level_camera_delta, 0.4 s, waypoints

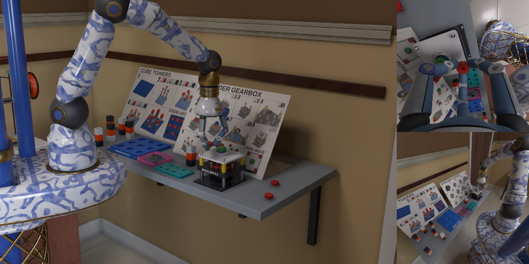R 36 440 1375, 1 100 -1, -100 1 -1, 21, tips 0 -18 145, 16 9 146, -16 9 145. Base. Camera 583, 0 28 96, 100 0 0

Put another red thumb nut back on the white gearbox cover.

R479513526500454501485t500511495i485491492m513491493
